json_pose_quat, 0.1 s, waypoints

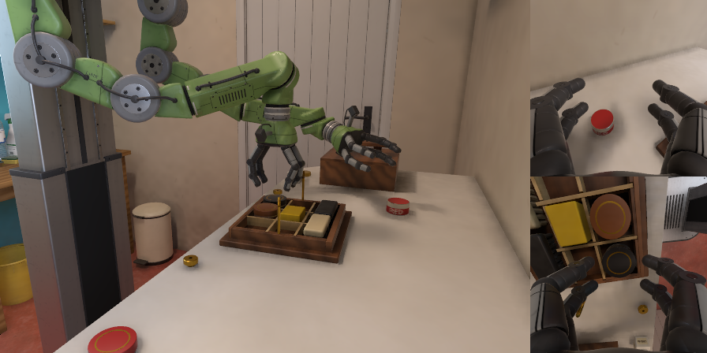R 469 66 89, -1 -1 -100, -100 8 1, 60, tips 18 -38 147, 18 38 146, -18 38 146, -18 -38 146. L 698 199 138, 83 -49 -28, -51 -86 0, 86, tips 18 51 147, 18 -51 147, -18 -51 147, -18 51 147. Base. Camera 763 -740 333, -36 90 -26, 93 37 0
{"right": {"position": [0.469, 0.066, 0.089], "rotation": [0.007, 0.680, -0.733, -0.002], "gripper": 0.060, "thumb": [0.018, -0.038, 0.147], "index": [0.018, 0.038, 0.146], "middle": [-0.018, 0.038, 0.146], "ring": [-0.018, -0.038, 0.146]}, "left": {"position": [0.698, 0.199, 0.138], "rotation": [0.159, 0.772, -0.210, 0.579], "gripper": 0.086, "thumb": [0.018, 0.051, 0.147], "index": [0.018, -0.051, 0.147], "middle": [-0.018, -0.051, 0.147], "ring": [-0.018, 0.051, 0.147]}, "base": [0.000, 0.000, 0.000]}

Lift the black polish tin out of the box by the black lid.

{"right": {"position": [0.470, 0.065, 0.068], "rotation": [-0.001, 0.676, -0.737, 0.000], "thumb": [0.018, -0.038, 0.146]}, "left": {"position": [0.699, 0.198, 0.138], "rotation": [0.157, 0.773, -0.208, 0.578], "gripper": 0.085}}
